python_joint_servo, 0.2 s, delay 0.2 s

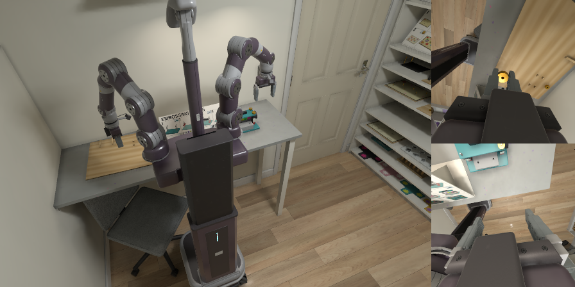R joints 59 -1 22 105 0 55 -59, 229 -469 329, 0 -1 -100, 0 -100 1, 94. L joints 36 7 25 121 0 26 64, 296 359 209, 1 1 -100, 98 18 1, 22. Torso joints 901. Base. Camera -909 197 1094, 73 -23 -65, -34 -94 -5
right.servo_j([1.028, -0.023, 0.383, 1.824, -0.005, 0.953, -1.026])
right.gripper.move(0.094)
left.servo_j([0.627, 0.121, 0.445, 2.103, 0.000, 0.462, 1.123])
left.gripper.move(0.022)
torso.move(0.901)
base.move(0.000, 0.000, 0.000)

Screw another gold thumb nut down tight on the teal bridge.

right.servo_j([1.027, -0.023, 0.383, 1.824, -0.004, 0.954, -1.026])
left.servo_j([0.597, -0.013, 0.438, 2.231, -0.001, 0.490, 1.316])
left.gripper.move(0.000)
